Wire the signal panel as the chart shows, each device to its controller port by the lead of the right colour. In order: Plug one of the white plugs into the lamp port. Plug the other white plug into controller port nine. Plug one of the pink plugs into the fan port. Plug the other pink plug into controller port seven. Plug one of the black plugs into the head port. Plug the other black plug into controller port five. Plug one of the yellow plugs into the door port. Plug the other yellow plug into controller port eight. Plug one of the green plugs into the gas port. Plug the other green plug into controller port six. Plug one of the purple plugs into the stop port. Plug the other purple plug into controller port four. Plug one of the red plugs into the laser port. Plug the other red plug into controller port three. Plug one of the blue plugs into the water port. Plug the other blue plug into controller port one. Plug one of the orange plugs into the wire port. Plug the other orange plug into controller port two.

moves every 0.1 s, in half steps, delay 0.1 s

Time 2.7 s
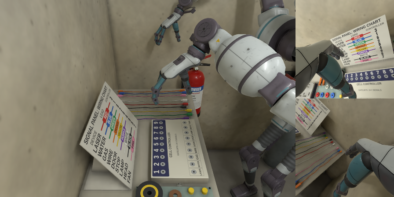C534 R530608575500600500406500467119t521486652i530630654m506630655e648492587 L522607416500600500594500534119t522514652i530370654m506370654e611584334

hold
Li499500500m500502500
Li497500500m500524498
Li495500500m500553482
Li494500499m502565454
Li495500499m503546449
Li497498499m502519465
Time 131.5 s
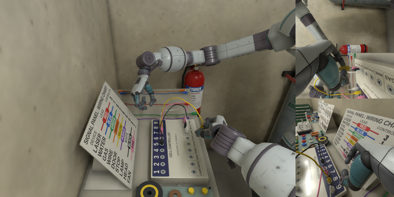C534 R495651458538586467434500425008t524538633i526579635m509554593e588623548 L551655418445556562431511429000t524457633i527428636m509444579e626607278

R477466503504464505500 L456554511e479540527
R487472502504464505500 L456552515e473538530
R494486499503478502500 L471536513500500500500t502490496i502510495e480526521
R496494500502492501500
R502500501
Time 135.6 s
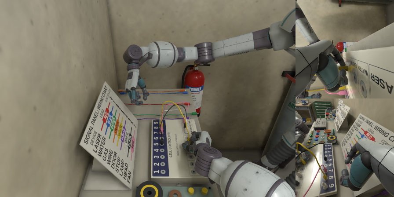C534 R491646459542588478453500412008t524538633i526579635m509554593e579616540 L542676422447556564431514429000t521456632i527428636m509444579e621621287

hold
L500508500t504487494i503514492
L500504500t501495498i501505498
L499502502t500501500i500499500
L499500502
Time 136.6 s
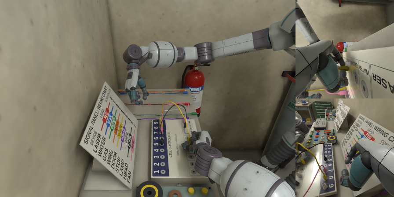C534 R491646459542588478453500412008t524538633i526579635m509554593e579616540 L542675422447556564431514429005t520460632i526424636m509444579e621621287

R490496513503494511500 L504448500t502501501m500501506e497468486
R487490518503492518500 L520432498494500499500t503499501m500502509
R485490521502490520500 L541432497488502497500m500502509
R486492524502490520500 L562442493478502494500t502500500m500500507
R486490524502490520500 L575450491468502490500m500499505
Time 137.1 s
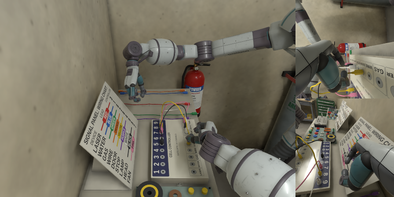C534 R487644464530594482459495409008t524538633i526579635m509554593e579614541 L550660421448562559431509429007t523462633i526421635m509446590e620608281

R485488521504490521500 L574458493464502486500
R484490523502492520500 L565466497465502481500e471446499
R482490526501492522500 L546474502468500476500e457462514
R480488530501490526500 L526476506472496474500i500501500e446474524
R478488529500488528500 L518478517474492470500
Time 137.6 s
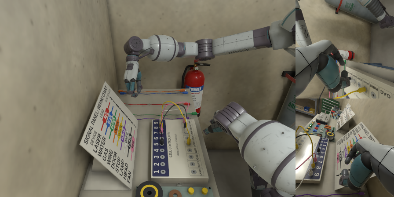C534 R482640470512598485469489406008t524538633i526579635m509554593e581613545 L565652419459583537432500427008t524462633i526421635m509445592e613595281

R479490527501490526500 L516480524475486471500
R481484528499492525500 L512478531477482472500
R484486527499492525500 L512482535479480473500
R484490527498492522500e513498517 L510486538481478473500
R482488526498492522500 L508488542483478474500
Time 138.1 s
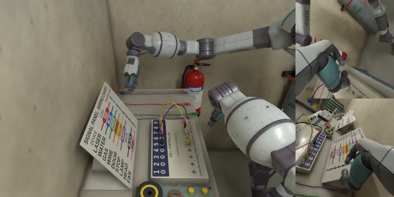C534 R476638477491598485480483403008t524538633i526579635m509554593e583613549 L569648426478596515444500417008t524462633i526422635m509445592e597593292

R482486526497494521500 L506488545486476473500
R483492525497494521500 L506492548486476473500
R483490525496494523500 L503492549486476473500e448494553
R483488525496494523500 L504492551489476472500e452494553
R484488527496494523500 L501496552490476471500e455500555
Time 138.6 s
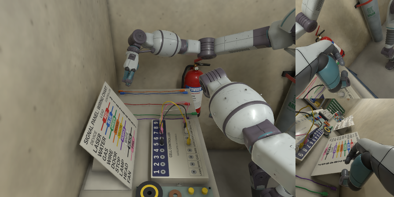C534 R470634484473594480490477403008t524538633i526579635m509554593e587615553 L571645438501600499464500407008t524462633i526422635m509445592e583591306

R481488528496494523500 L501500557490478471500e457508556
R481490528494494522500 L496504565492480470500e456514565
R481490528494494522500 L491510574493480468500e457520572
R484488527494494522500 L482522585493482468500e458528582
R483490525495496520500 L474534594495482469500e459536592
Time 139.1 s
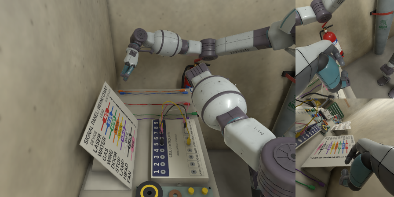C534 R465631491456586474501471404008t524538633i526579635m509554593e589617555 L571647455530595494481500402008t524462633i526422635m509445592e571595324

R484490523493496519500 L469542598497482470500e466544596
R489494519493496515500 L466548596498484473500e474548594
R493494512497498510500 L462556591499486474500e481552594
L459564585498488476500
L456580565500490477500
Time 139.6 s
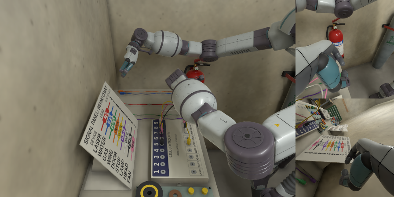C534 R462629494448579469506468406008t524538633i526579635m509554593e591619555 L563659479554584496494499400008t524462633i526422635m509445592e564608349

L455590548501494482500
L459604526501498487500e510558564
L465600516501500491500e511548556
L476566504
hold
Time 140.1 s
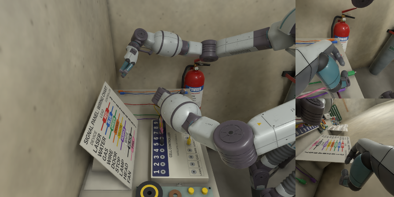C534 R462629494448579469506468406008t524538633i526579635m509554593e591619555 L554682487565576498496500400008t524462633i526422635m509445592e567621366

R500498500
L501500498
hold
hold
L497502501
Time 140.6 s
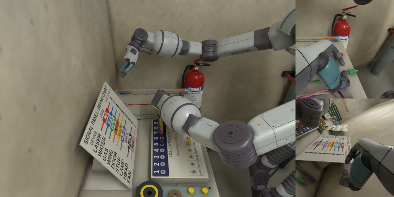C534 R462629494448579469506468406008t524538633i526579635m509554593e591619555 L554682487564577498496500400008t524462633i526422635m509445592e567621365

R500498500
hold
hold
hold
hold
L510502499500496500500
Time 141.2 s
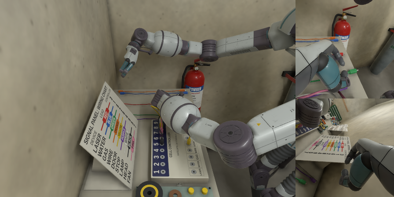C534 R462628494448579469506468406008t524538633i526579635m509554593e591619555 L553682487564577498496500400008t524462633i526422635m509445592e567621365

L522504499500492500500
L530508497499492502500
L527508498501494503500
L523512500502496501500
L521516501
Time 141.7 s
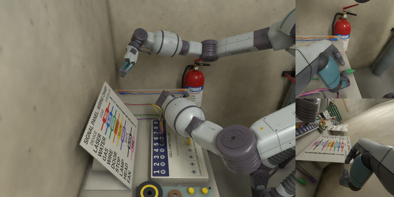C534 R462628494448579469506468406008t524538633i526579635m509554593e591619555 L558683487563578501501500400008t524462633i526422635m509445592e568623361

L516520500500498500500
L509520501e503504499
L504520500
L502518501
hold
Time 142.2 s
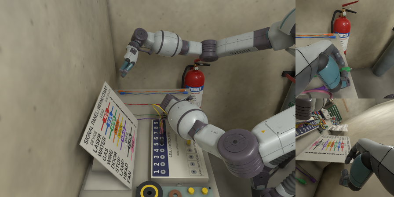C534 R462628494447579469506468406008t524538633i526579635m509554593e591619555 L562688487563578502503500400008t524462633i526422635m509445592e570625360

L500504500
R500500500
Lt499500501
Lt499499501i500502500
L501502498t499496501i500505500
L501500498500498500500t499496500
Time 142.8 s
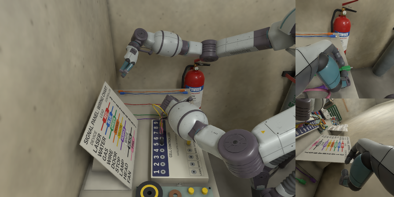C534 R462629494448579469506468406008t524538633i526579635m509554593e591619555 L562689487563578502503500400007t525461633i526423635m509445592e570625360

Lt499496500i500505500
Lt499502500i500502500
Lt500498498i501504498m500500499
Lt500493497i501507496m500500496
hold
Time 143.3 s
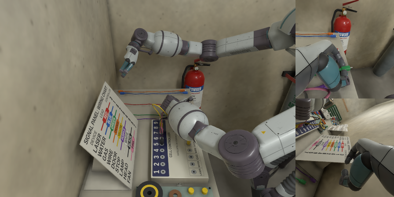C534 R462629494448579469506468406008t524538633i526579635m509554593e591619555 L562689487563578502504500400002t524459633i527428636m509445592e570625359

Lt500496499i501504499m500500496
Lm500500496
Lm500500496
Lt501496499m500500496
hold
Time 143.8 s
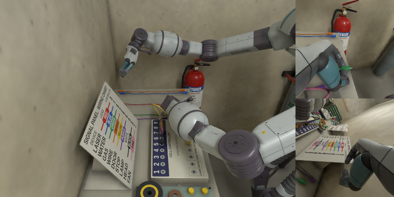C534 R462628494448579469506468406008t524538633i526579635m509554593e591619555 L562689487563578502504500400001t524458633i527428636m509445585e570625359

Li500505498m500500496
hold
L503488499t500494498i501506497m500499497
L507466497500500504500i501507497m500499498
L509444493499500513500
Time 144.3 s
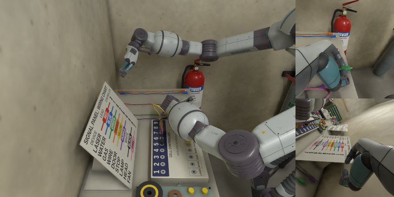C534 R462629494448579469506468406008t524538633i526579635m509554593e591619555 L562687487563578502504500400001t524458633i527428636m509445580e570624358

L513432489499500521500t501494498e481442461
R506510494500502504500 L517436487500502523500t502492497i502508496e481440461
R509530485499506509500 L515450490500504519500t502491496i502510495e486454473
R517552475500510516500 L512464491500506516500t502489495i502511494
R520560470498510522500 L511464493500506519500t502488495i502512493
